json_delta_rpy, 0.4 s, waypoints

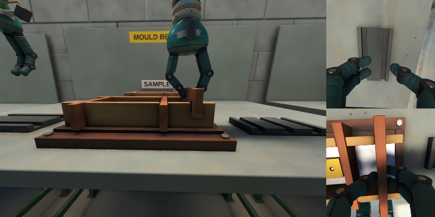R 456 -50 95, 0 -7 -100, 0 -100 7, 7, tips 0 -11 145, 12 14 146, -12 14 146. L 457 395 153, 0 0 -100, -100 0 0, 31, tips 0 25 145, 12 -24 147, -12 -24 147. Base. Camera 188 3 109, 98 3 -20, 3 -100 0

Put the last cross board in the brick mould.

{"right": {"position": {"x": 0.9, "y": -0.1, "z": -6.8}, "grip": 0.00, "thumb": {"thumb_x": 0.0, "thumb_y": 27.1, "thumb_z": -16.0}, "index": {"index_x": 0.0, "index_y": -24.9, "index_z": -12.0}, "middle": {"middle_x": 0.0, "middle_y": -24.9, "middle_z": -12.8}}, "left": {"position": {"x": 0.0, "y": 0.3, "z": 0.0}, "thumb": {"thumb_x": 0.0, "thumb_y": -0.4, "thumb_z": -0.1}, "index": {"index_x": 0.0, "index_y": 0.2, "index_z": -0.1}, "middle": {"middle_x": 0.0, "middle_y": 0.3, "middle_z": -0.1}}, "base": {"forward": 0.0, "left": 0.1, "turn_left": 0.0}}
